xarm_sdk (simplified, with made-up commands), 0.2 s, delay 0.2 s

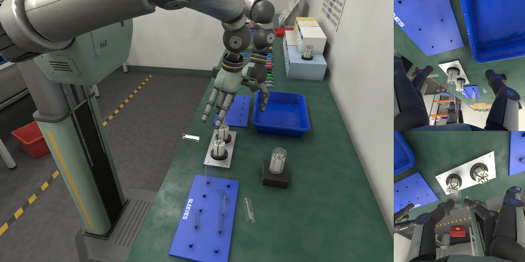R 465 35 148, -12 5 -99, -30 -95 -1, 15, tips 0 -18 145, 23 94 137, 0 15 146, -23 96 135. L 530 165 106, -15 -34 -93, 92 -39 0, 105, tips 0 62 145, 23 -102 129, 0 -61 147, -23 -102 129. Base. Camera 560 -671 568, -21 79 -58, 97 24 -3
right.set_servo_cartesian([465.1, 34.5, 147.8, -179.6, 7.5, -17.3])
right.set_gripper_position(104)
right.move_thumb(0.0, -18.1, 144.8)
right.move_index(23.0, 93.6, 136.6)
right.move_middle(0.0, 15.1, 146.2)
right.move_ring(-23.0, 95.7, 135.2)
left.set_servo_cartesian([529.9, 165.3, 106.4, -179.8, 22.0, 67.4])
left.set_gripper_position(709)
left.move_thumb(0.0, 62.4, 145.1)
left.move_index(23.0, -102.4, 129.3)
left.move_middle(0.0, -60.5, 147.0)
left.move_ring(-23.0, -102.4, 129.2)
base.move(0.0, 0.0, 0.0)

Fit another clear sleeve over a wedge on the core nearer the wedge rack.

right.set_servo_cartesian([465.0, 34.5, 140.7, -179.6, 7.4, -17.3])
right.set_gripper_position(0)
right.move_thumb(0.0, -16.7, 144.1)
right.move_index(23.0, 98.8, 131.9)
right.move_middle(0.0, 12.2, 145.4)
right.move_ring(-23.0, 98.5, 132.7)
left.set_servo_cartesian([529.8, 165.2, 106.4, -179.8, 21.9, 67.4])
left.set_gripper_position(715)
left.move_thumb(0.0, 62.8, 145.0)
left.move_index(23.0, -102.3, 129.4)
left.move_middle(0.0, -61.3, 146.9)
left.move_ring(-23.0, -102.3, 129.3)
